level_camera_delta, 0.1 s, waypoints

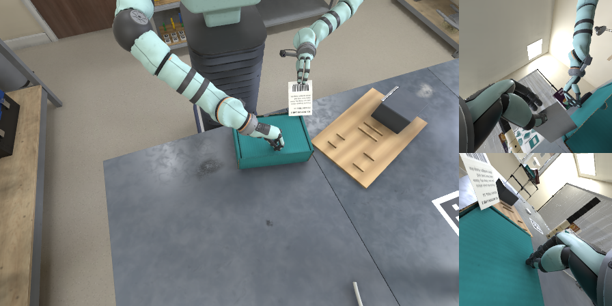R 131 639 369, 32 94 -11, 90 -34 -28, 0, tips 11 43 103, 18 38 104, 4 43 105. L 222 573 572, -16 49 -86, 7 87 49, 15, tips 12 -25 104, 18 -52 105, 3 -53 106. Base. Camera 1483, -1 88 47, 100 2 0

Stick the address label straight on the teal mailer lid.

R500503499501500499500t502500500i499500500m500497499 L514498506501501498499t500500500i500500500m500500500 B500500500
